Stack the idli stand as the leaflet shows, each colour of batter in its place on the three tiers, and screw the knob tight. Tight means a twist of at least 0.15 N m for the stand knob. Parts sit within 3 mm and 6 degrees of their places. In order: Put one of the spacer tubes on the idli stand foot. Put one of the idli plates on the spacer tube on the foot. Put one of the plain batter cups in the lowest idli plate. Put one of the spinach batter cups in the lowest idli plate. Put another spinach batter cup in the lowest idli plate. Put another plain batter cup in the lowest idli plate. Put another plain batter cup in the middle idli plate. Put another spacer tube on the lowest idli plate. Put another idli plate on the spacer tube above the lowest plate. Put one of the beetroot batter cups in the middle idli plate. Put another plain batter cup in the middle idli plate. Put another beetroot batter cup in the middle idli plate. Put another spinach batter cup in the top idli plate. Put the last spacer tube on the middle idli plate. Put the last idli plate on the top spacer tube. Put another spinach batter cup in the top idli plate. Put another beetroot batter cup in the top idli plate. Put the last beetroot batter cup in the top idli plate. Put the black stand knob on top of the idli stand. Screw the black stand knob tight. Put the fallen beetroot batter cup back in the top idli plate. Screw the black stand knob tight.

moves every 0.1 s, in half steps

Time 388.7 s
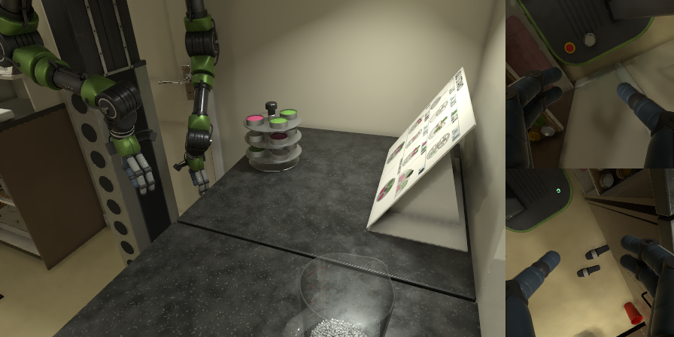C529 R417610441516597483565477428066t500458646i512541647m488541647e348521473 L435668530500600500447500585059t500539645i512462647m488462646e452541562

hold
hold
R500502500 L500502500
R500506500 L500506500
R500514500e502512498 L500514498e499512494
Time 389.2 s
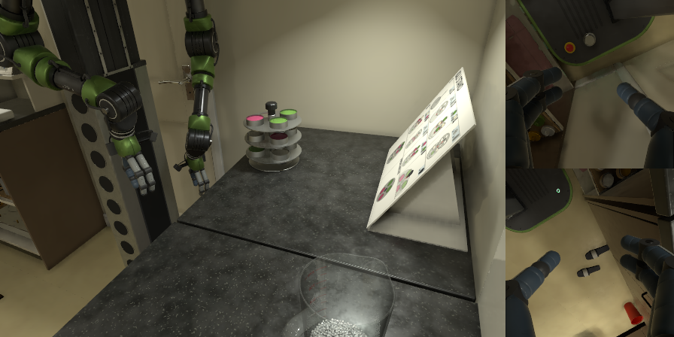C529 R417611441516597483565477428066t500458646i512541647m488541647e348521473 L435669530500600500447500585059t500539645i512462647m488462646e452541562

R500522500e500522498 L500522498e499522496
R500532500e500532500 L500532500e500532500
R500540500e500540500 L500538500e500540502
R500548500e500548500 L500548500e500548498
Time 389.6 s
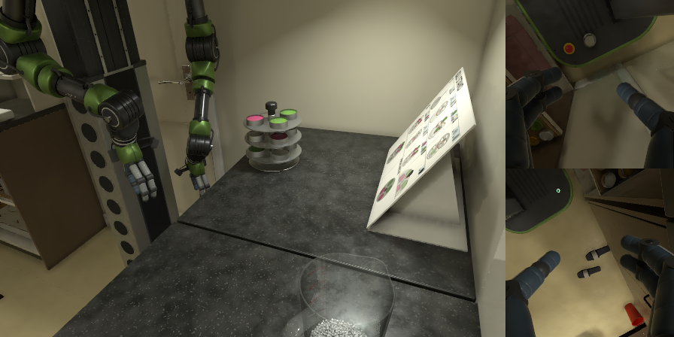C529 R417617441516597483565477428066t500458646i512541647m488541647e348525473 L435674530500600500447500585059t500539645i512462647m488462646e452545561

R500556500e502554500 L500556500e499554494
R500564500e504558497 L500564500e498556486
R500562500e502556498 L500562500e498556488
R500560500e502556500 L500560500e499554490
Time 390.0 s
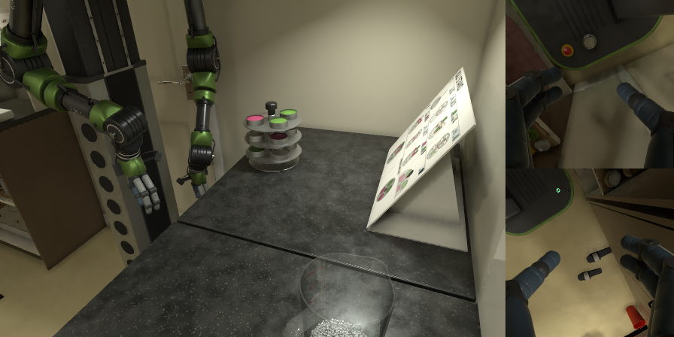C529 R417627441516597483565477428066t500458646i512541647m488541647e348534472 L435684530500600500447500585059t500539645i512462647m488462646e452554560

R500556500e502554500 L500556500e499554496
R500554500e500554500 L500554500e500554498
R500550500e500554500 L500550500e501554504
R500550500e500554500 L500550500e501554504
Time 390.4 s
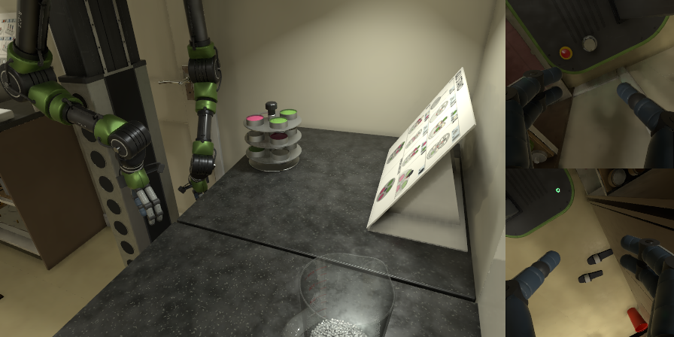C529 R417636441516597483565477428066t500458646i512541647m488541647e349543472 L435693530500600500447500585059t500539645i512462647m488462646e452563559

R500554500e500554500 L500554500e500554500
R500554500e500554500 L500554500e500554500
R500556500e500554500 L500554500e500554498
R500552500e500554500 L500552500e500554500
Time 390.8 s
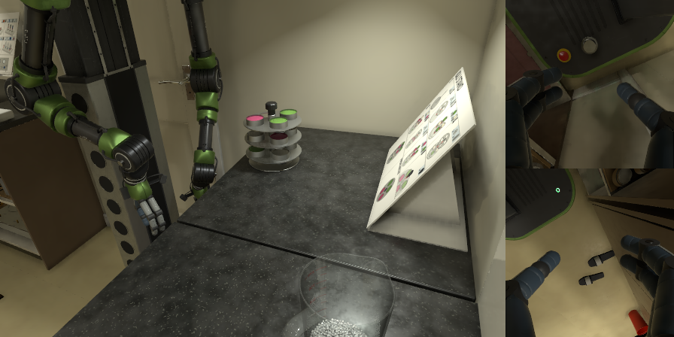C529 R417645441516597483565477428066t500458646i512541647m488541647e348552472 L435702530500600500447500585059t500539645i512462647m488462646e452572559

R500552500e500554500 L500552500e500554500
R500550500e500554500 L500552500e500554502
R500554500e500554500 L500554500e500554498
R500552500e500554500 L500552500e500554502
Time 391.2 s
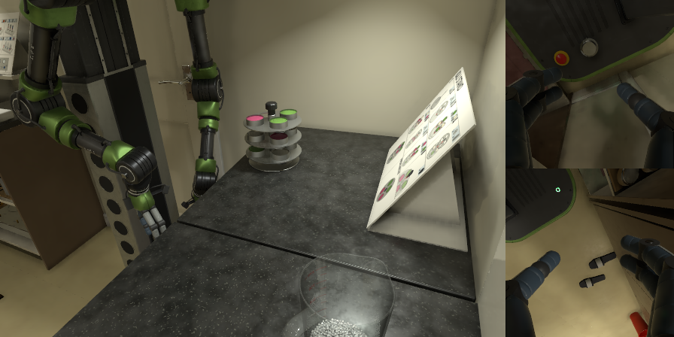C529 R417653441515597483565477428066t500458646i512541647m488541647e348561472 L435711530500600500447500585059t500539645i512462647m488462646e452581559

R500554500e500554500 L500554500e500554498
R500554500e500554500 L500554500e500554500
R500554500e500554500 L502554500e500554500
R500552500e500554500 L500552500e500554502
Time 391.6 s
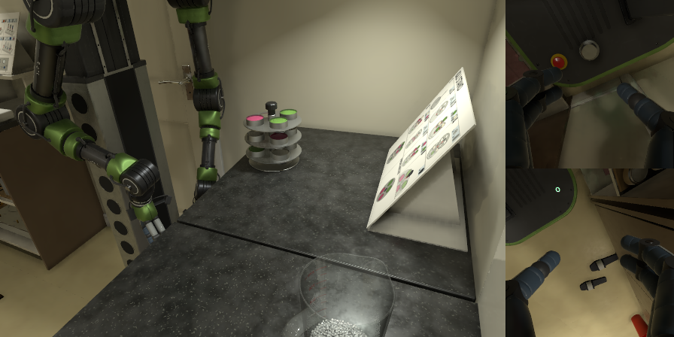C529 R417662441516597483565477428066t500458646i512541647m488541647e348569472 L435720530500600500447500585059t500539645i512462647m488462646e452590559

R500554500e500554500 L500554500e500554500
R500554500e500554500 L500554500e500554500
R500552500e500554500 L500552500e500554502
R500554500e500554500 L500554500e500554500
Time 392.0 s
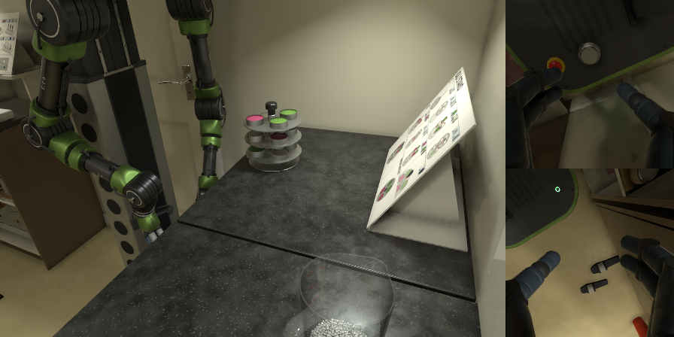C529 R417671441516597483565477428066t500458646i512541647m488541647e348578472 L435729530500600500447500585059t500539645i512462647m488462646e452599559

R500552500e500554500 L500552500e500554502
R500554500e500554500 L500554500e500554500
R500554500e500554500 L500554500e500554500
R500554500e500554500 L500554500e500554500
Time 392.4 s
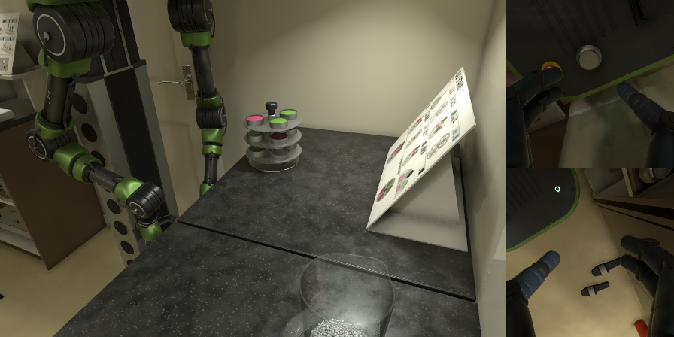C529 R417680441516597483565477428066t500458646i512541647m488541647e348587472 L435738530500600500447500585059t500539645i512462647m488462646e452608560

R500552500e500554500 L500552500e500554502
R500554500e500554500 L500552500e500554500
R500554500e502554500 L500554500e500554498
R500554500e502554500 L500554500e500554498
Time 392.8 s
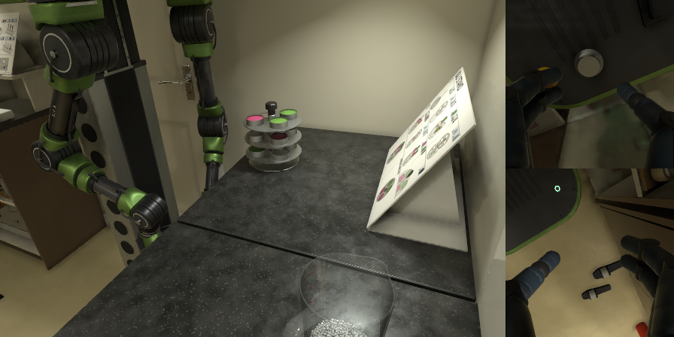C529 R417689441516597483565477428066t500458646i512541647m488541647e348596472 L435747530500600500447500585059t500539645i512462647m488462646e452616560

R500552500e502554500 L500554500e500554500
R500554500e500554500 L500554500e500554500
R500554500e500554500 L500554500e500554500
R500550500e500554500 L500550500e501554504
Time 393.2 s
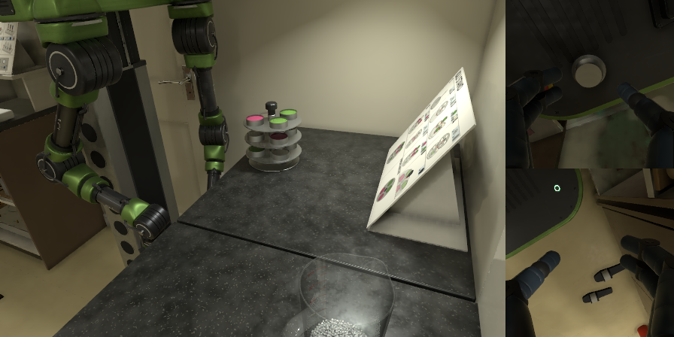C529 R417698441516597483565477428066t500458646i512541647m488541647e348605472 L435756530500600500447500585059t500539645i512462647m488462646e452625559

R500544500e498552500 L500544500e502552512
R500536500e498548502 L500536500e502548516
R500528500e498536502 L502528500e502536512
R500520500 L502518500
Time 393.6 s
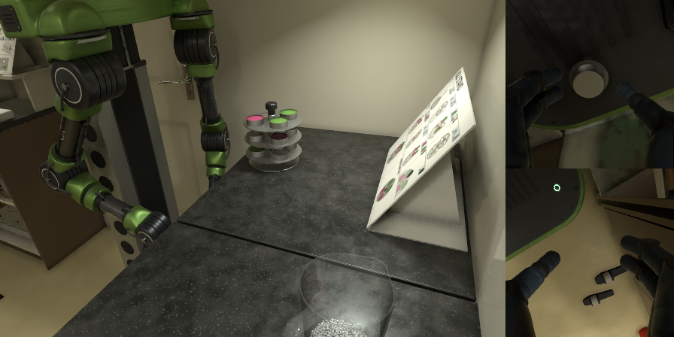C529 R417704441516597483565477428066t500458646i512541647m488541647e348613473 L435761530500600500447500585059t500539645i512462647m488462646e452633562

L500510500
hold
hold
hold
L500502500t500501500i500499500m500499500
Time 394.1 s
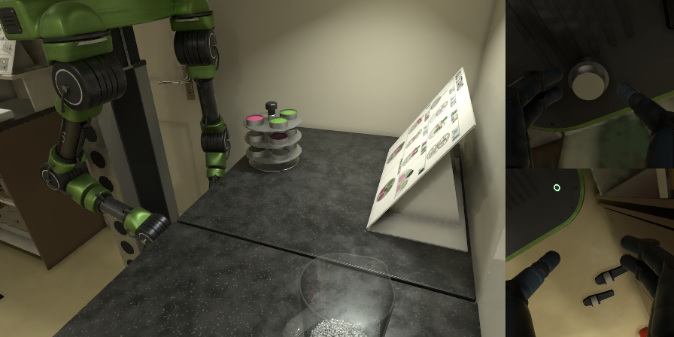C529 R417704441516597483565477428066t500458646i512541647m488541647e348614473 L435762530500600500447500585059t500539645i512462647m488462646e452634561

L503506504t500503500i500497500m500497500
L505510505
L507516505
L506520503
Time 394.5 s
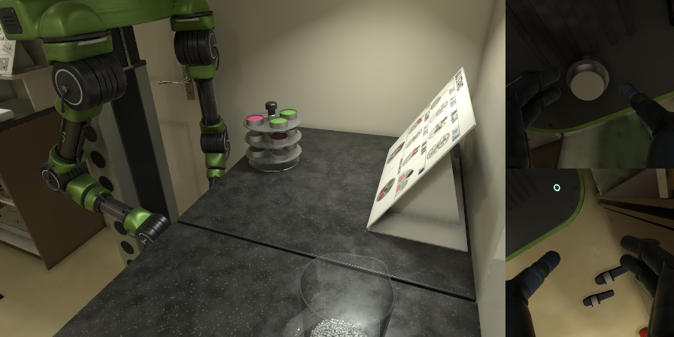C529 R417705441516597483565477428066t500458646i512541647m488541647e348614473 L435764531500600500447500585065t500542645i512460647m488460646e452634560

L502524502
L500524502
L500520500
L500516500t500496500i500504500m500504500
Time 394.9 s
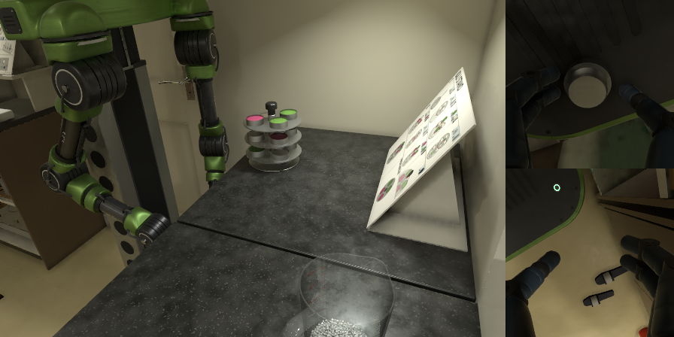C529 R417705441516597483565477428066t500458646i512541647m488541647e348614473 L436768531500600500447500585065t500542645i512460647m488460646e451635555

Lt500495500i500505500m500505500
Lt500495500i500505500
Lt500495500i500505500m500505500
Lt500495500i500505500m500505500
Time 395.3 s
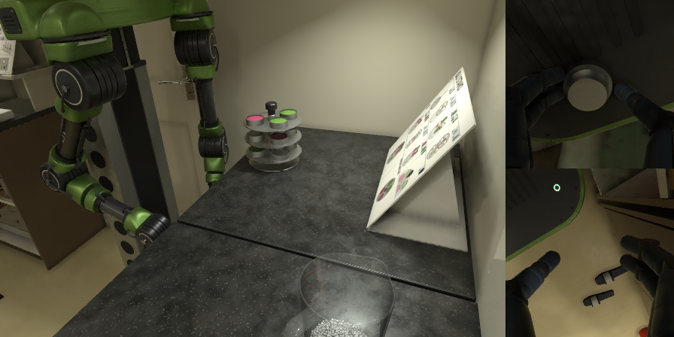C529 R417705441516597483565477428066t500458646i512541647m488541647e348614473 L436769531500600500447500585053t500536645i512465647m488465646e450635553

Lt500495500i500505500
Lt500495500i500505500m500505500
Lt500495500i500505500m500504500
Lt500500501i500501500m500500501
R500498500 L500498500t500495499i500504499m500503500
R500494500 L500494500t500490497i500508498m500507498
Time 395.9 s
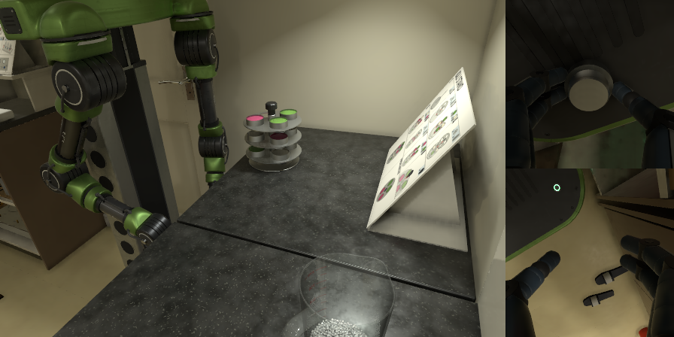C529 R417705441516597483565477428066t500458646i512541647m488541647e348614473 L436768531500600500447500585047t500532646i512468647m488468647e450635553

R500486500e500490500 L500486500t500486496i500511497m500510497e500490502
R500476500e502480500 L500478500m500510498e500478500
R502468500e502468500 L500468500t500487497i500512498m500511498e499468496
R502460500e502460500 L500460500e499458496
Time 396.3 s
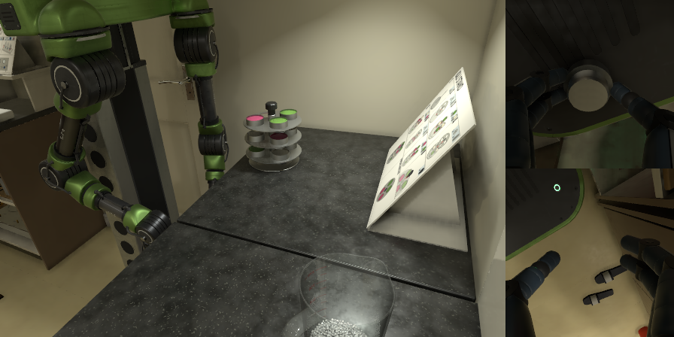C529 R417701441516597483565477428066t500458646i512541647m488541647e348611473 L436765531500600500447500585044t500531645i512469646m488469646e451632554

R500452500e502452500 L500450500e500450500
R500444500e500446500 L500442500e501446506
R500436500e498442502 L500434500e502444514
R500434500e498442502 L500434500e502442516
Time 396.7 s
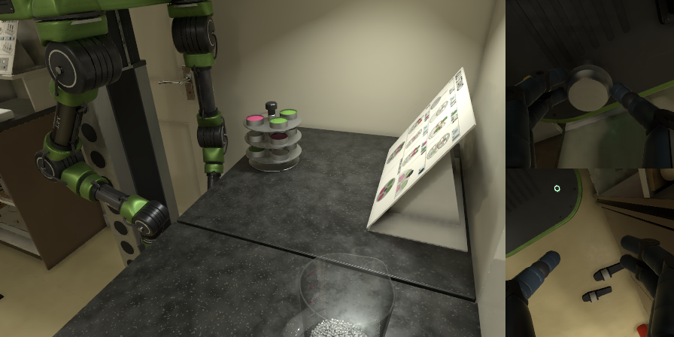C529 R417692441516597483565477428066t500458646i512541647m488541647e348602473 L436756531500600500447500585044t500531645i512469647m488469646e451624555

R500436500e498442502 L500436500e502444512
R500442500e500444500 L502442500e501444504
R500442500e500444500 L502442500e501444504
R500446500e500446500 L500446500e500446498
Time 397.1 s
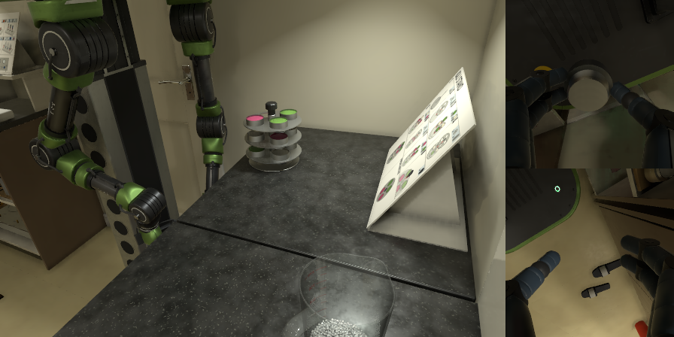C529 R417682441516597483565477428066t500458646i512541647m488541647e348593473 L436746531500600500447500585044t500531645i512469647m488469646e451615556

R500446500e500446500 L500444500e500446500
R500444500e500446500 L500444500e500446500
R500446500e502446500 L500444500e500446498
R500444500e500446500 L500444500e500444500
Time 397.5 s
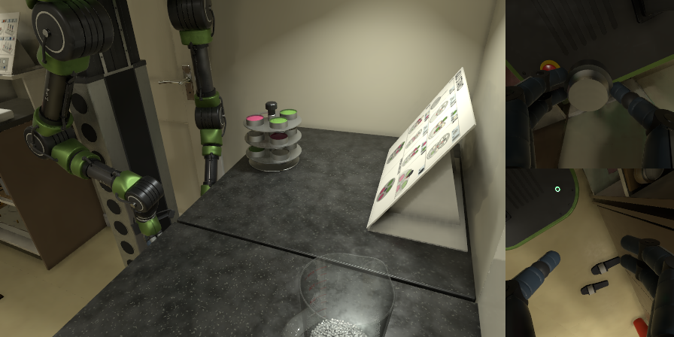C529 R417673441516597483565477428066t500458646i512541647m488541647e348584473 L436737531500600500447500585044t500531645i512469647m488469646e451605556

R500446500e502446500 L500446500e500446498
R500446500e502446500 L500446500e500446498
R500444500e500446500 L500444500e500446500
R500446500e500446500 L500444500e500446500
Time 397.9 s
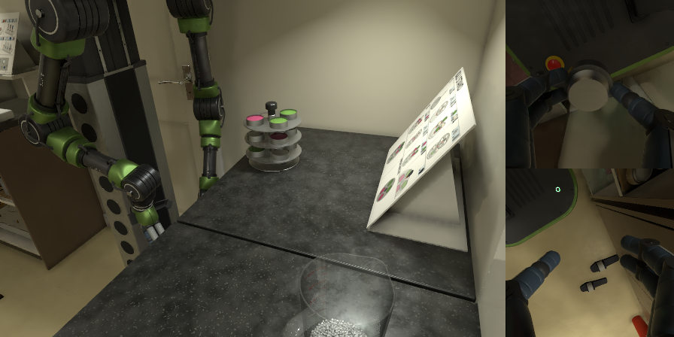C529 R417664441516597483565477428066t500458646i512541647m488541647e348575473 L436728531500600500447500585044t500531645i512469647m488469646e451596556

R500446500e502446500 L500446500e500446498
R500444500e500446500 L500444500e500446502
R500444500e500446500 L500444500e500446500
R500446500e502446500 L500446500e500446498
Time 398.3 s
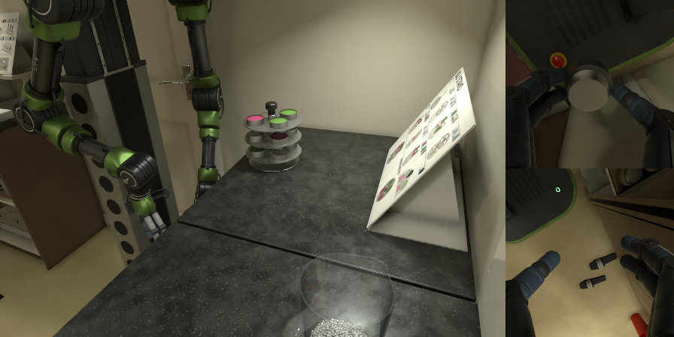C529 R417655441516597483565477428066t500458646i512541647m488541647e347566473 L436719531500600500447500585044t500531645i512469647m488469646e451587557

R500448500e502446500 L500448500e499446496
R500446500e502446500 L500446500e500446500
R502446500e502446500 L500446500e500446500
R500444500e500446500 L500444500e500446502
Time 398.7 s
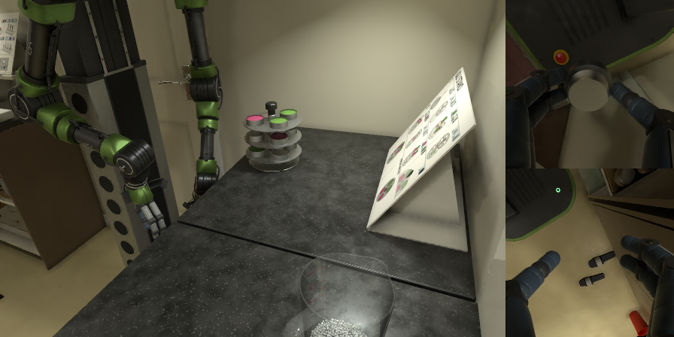C529 R417646441516597483565477428066t500458646i512541647m488541647e348557473 L436710531500600500447500585044t500531645i512469647m488469646e451578556

R500446500e502446500 L500446500e500446498
R500446500e500446500 L500444500e500446498
R500446500e502446500 L500446500e500444498
R500446500e502446500 L500446500e500446498
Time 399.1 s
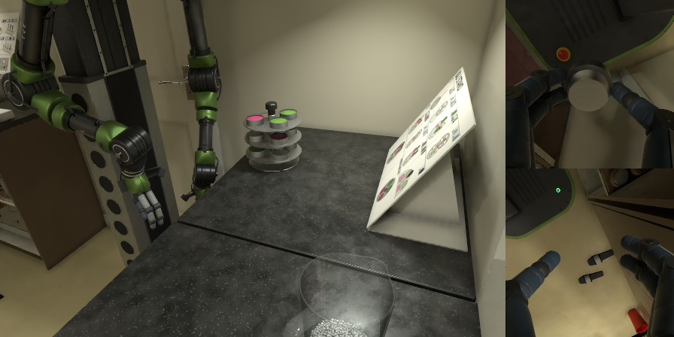C529 R417637441516597483565477428066t500458646i512541647m488541647e348548473 L436701531500600500447500585044t500531645i512469647m488469646e451569556

R500444500e500446500 L500444500e500446502
R500446500e500446500 L500446500e500446500
R500446500e500446500 L500446500e500446500
R500446500e500446500 L500444500e500446500
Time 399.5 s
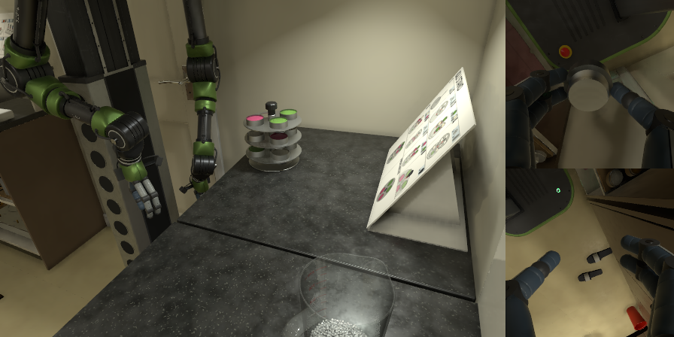C529 R417628441516597483565477428066t500458646i512541647m488541647e348539473 L436692531500600500447500585044t500531645i512469647m488469646e451560556

R500446500e502446500 L500444500e500444500
R500444500e500446500 L500442500e500444502
R502444500e502446500 L500444500e500446500
R502448500e502448500 L500448500e499446494
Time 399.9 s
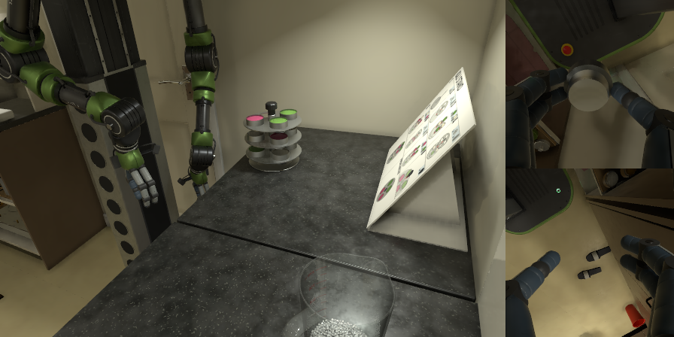C529 R417619441516597483565477428066t500458646i512541647m488541647e348530473 L436683531500600500447500585044t500531645i512469647m488469646e451551556

R500456500e504448497 L502456500e498448482
R500466500e504456497 L502466500e497456480
R500474500 L500474500e498468484
R500484500 L500484500
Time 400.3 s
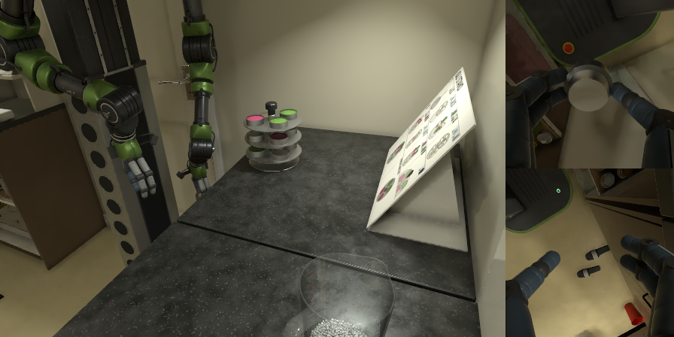C529 R417613441516597483565477428066t500458646i512541647m488541647e348522473 L436677531500600500447500585044t500531645i512469647m488469646e450544553

L500490500
R500496500
hold
hold
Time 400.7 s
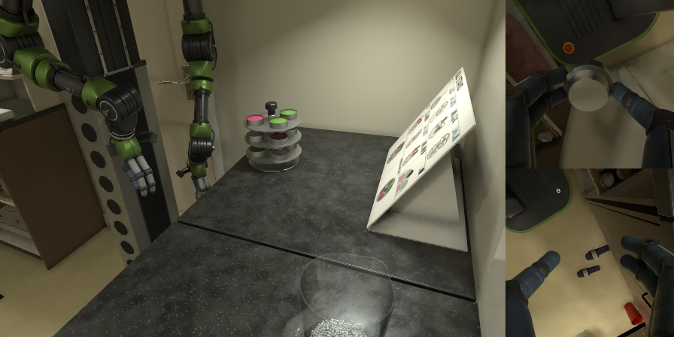C529 R417612441516597483565477428066t500458646i512541647m488541647e348521473 L436676531500600500447500585044t500531645i512469647m488469646e450543554

hold
R510494499501496496500 L502498500500496500500
R522488499501492492500 L506498501500492500500
R536480497500488488500 L512496502500486500500
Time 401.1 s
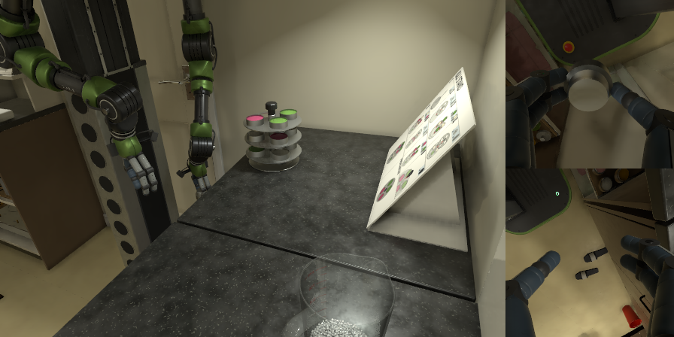C529 R419611441519597484566476429066t500458646i512541647m488541647e348521473 L436676531500600500445500583044t500531645i512469647m488469646e450543554

R548476495502482482500t500499500 L516492502500482500500
R560466494501478478500 L518490500498478500500
R570458494502474473500 L520486497498474498500
R578450495502470469500 L522484495496468499500
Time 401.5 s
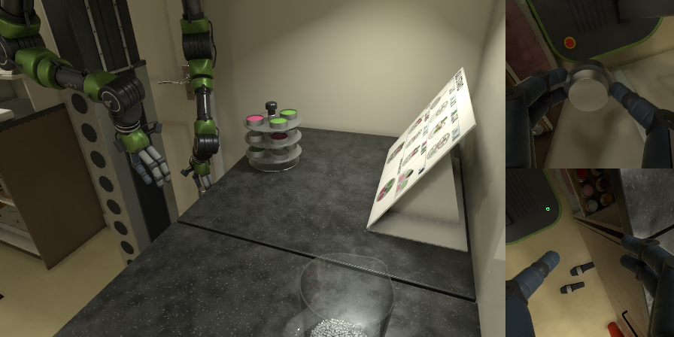C529 R429605440532594488571468438067t500457646i512541647m488541647e349522472 L439674531500600499434501576044t500531645i512469647m488469646e449542558

R582448493502468467500i500501500m500501500 L523480493496466501500
R582444493499466466500 L523474489494464501500
R580442493499466466500 L522468485492462501500
R576440494497464466500 L524458483490462501500
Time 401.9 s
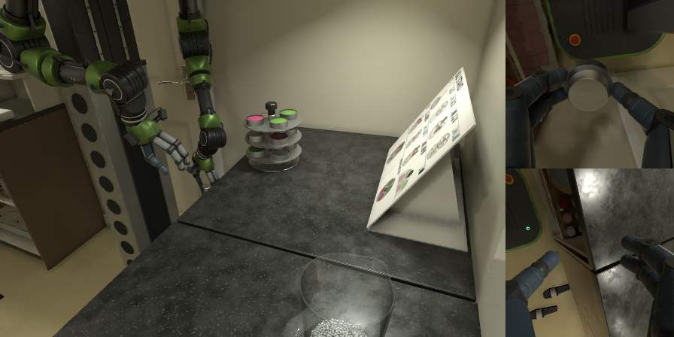C529 R443596439551586496574454452067t500457646i512542647m488542647e352524472 L443670529500600496420502560044t500531645i512469647m488469646e444541564

R572440496498464468500 L525450478486464502500
R568442499498464468500 L526438472484468502500
R567444503498464470500 L526426466480472501500
R563448503498462470500 L525416460480480501500
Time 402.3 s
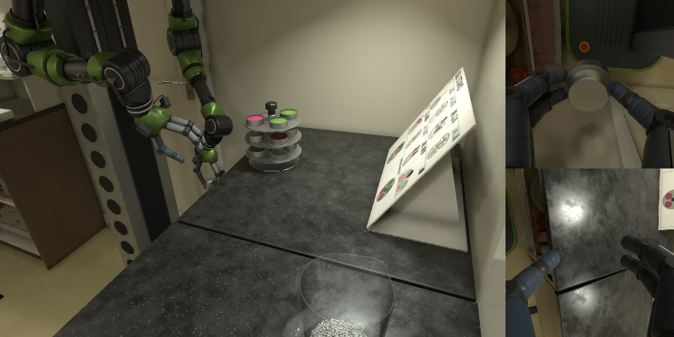C529 R455586439565575507573440468067t500457646i512542647m488542647e356527472 L447659524500599486411506544044t500531645i512469647m488469646e435538571

R559454504496462470500 L521410459478488501500
R557458502496462470500 L517408459478494503500
R557460502496462470500 L513406462478498503500
R557456504496462470500 L509404462478502503500
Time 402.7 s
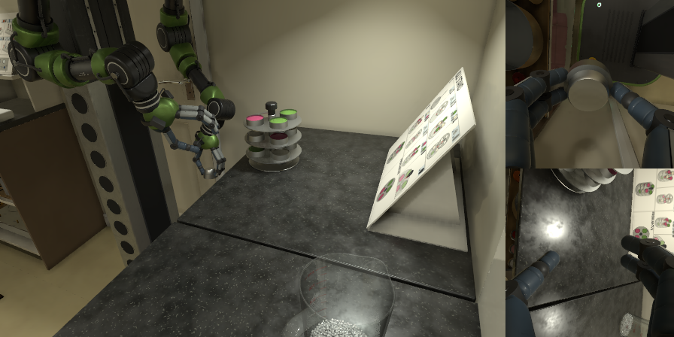C529 R465579440574564521567427485067t500457646i512542647m488542647e361530471 L450644517499597475409510540044t500531645i512469647m488469646e425535576

R558454508496462470500 L507402463476504501500
R558454510496464470500 L505402463476504501500
R558454512498464470500 L505402461476506501500
R556454508498464468500 L506404459476508501500
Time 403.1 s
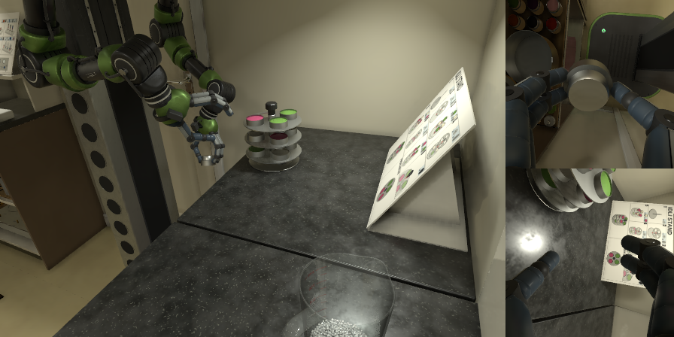C529 R474571442577552536555417500067t500457646i512542647m488542647e367534467 L451627511497592462410514541044t500531645i512469647m488469646e419531580

R553452505496464468500 L506406457474508500500
R551450503496464468500 L508406458474508500500
R551448503496466468500 L508406458471508498500
R547448502495466466500 L510406456471508496500
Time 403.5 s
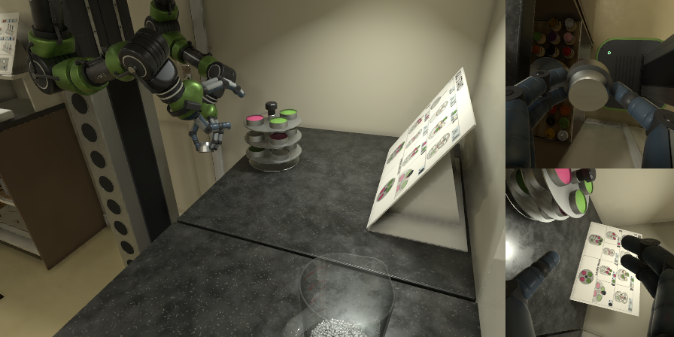C529 R483562443577539551538408512067t500457646i512542647m488542647e374537464 L452612503496586449412521542044t500531645i512469647m488470646e415529581

R542452500494468469500 L510412456471508496500
R528464500495476476500 L508436467477506497500
hold
hold
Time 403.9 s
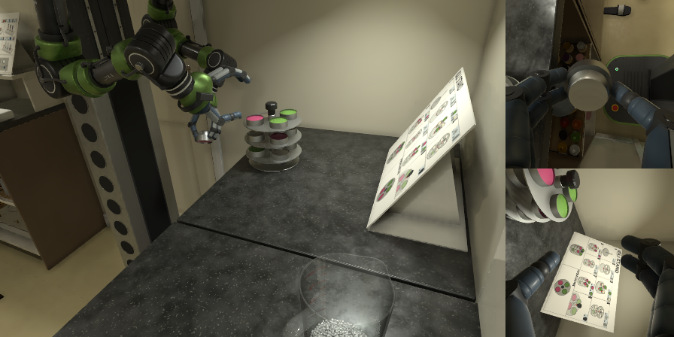C529 R487557443574531560525405518067t500457646i512542647m488542647e380539460 L454602498496579439414528542044t500531645i512469647m488470646e412527582

hold
hold
hold
hold
R514484498499490490500 L509474481490502497500
